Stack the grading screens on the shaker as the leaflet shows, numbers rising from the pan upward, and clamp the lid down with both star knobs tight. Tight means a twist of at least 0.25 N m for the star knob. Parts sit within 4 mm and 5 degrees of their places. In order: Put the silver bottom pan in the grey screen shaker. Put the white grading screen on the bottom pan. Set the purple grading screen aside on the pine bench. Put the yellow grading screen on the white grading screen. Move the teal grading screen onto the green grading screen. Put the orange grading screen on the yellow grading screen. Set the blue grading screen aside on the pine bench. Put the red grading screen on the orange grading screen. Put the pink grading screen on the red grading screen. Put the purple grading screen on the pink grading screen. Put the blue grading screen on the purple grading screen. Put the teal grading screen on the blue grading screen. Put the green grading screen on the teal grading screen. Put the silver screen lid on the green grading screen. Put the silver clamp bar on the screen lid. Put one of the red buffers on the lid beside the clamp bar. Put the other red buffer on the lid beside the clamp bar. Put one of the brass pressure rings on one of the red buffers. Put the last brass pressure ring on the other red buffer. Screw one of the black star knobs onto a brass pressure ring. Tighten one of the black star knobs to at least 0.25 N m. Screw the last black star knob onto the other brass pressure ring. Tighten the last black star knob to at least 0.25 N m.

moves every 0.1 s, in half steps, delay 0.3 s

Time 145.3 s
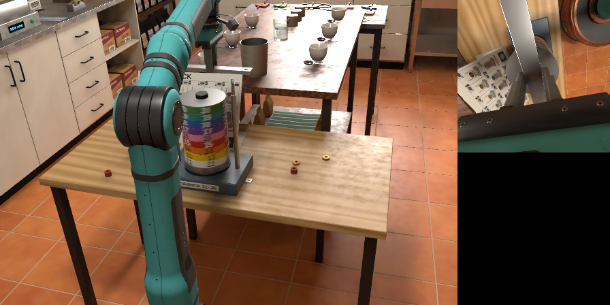C530 R477622585500600500468500405028

hold
hold
R494498506
R485500520
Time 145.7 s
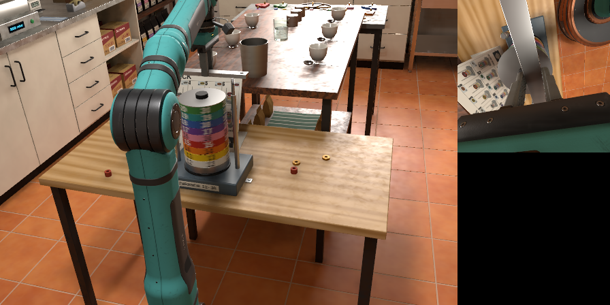C530 R476623583500600500469500405028

R476502535
R470506548
R468508549
R470512544
R478514530
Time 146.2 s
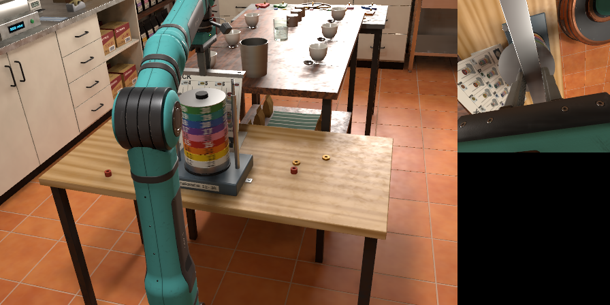C530 R473624588500600500468500405028

R487516517
R495518504
R499522498
R501536497
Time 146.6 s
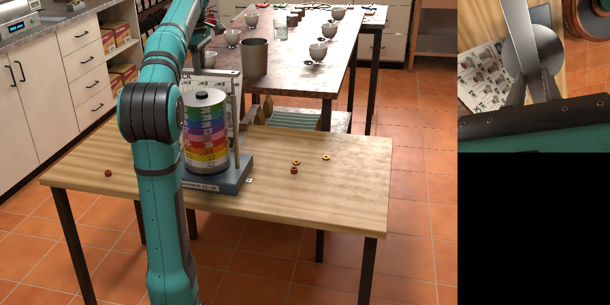C530 R469627594500600499468500405028

R499548498
R499556498
R499554496
R501544496
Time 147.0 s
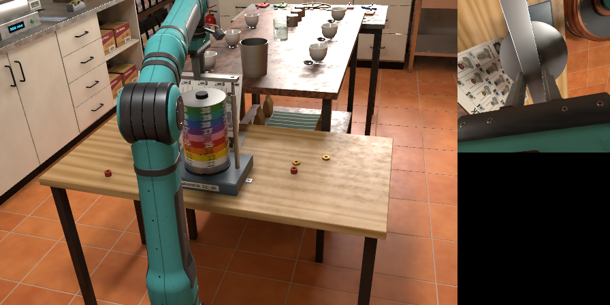C530 R469632595500600500468500405028

R501530496
R501516497
hold
hold
